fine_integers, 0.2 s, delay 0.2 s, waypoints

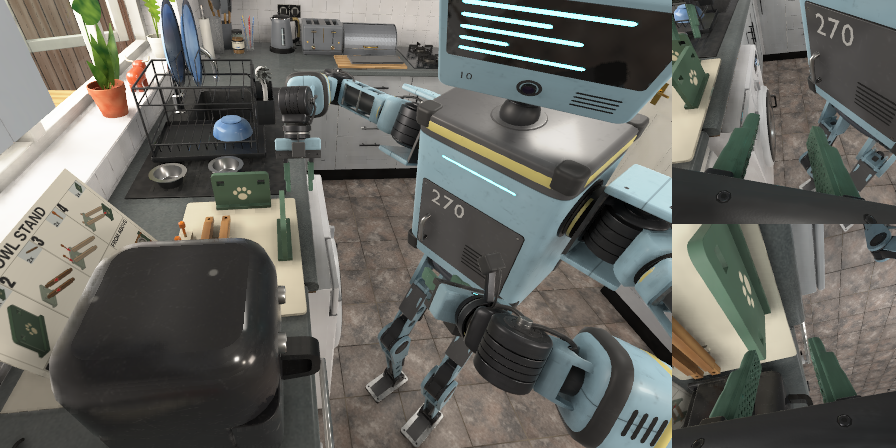R 312 -348 188, 21 36 -91, -86 51 1, 45. L 306 95 243, -49 -76 -42, -73 63 -27, 45. Base. Camera 724 281 708, -50 -57 -65, -78 62 5
31202,-34836,18839,-13584,23937,3057,4525,30644,9510,24312,7129,-19811,8124,4525,0,0,0

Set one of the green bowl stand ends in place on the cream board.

33391,-35291,16839,-13625,23914,3063,4525,30667,9510,24234,6967,-19879,8128,4525,20,45,7
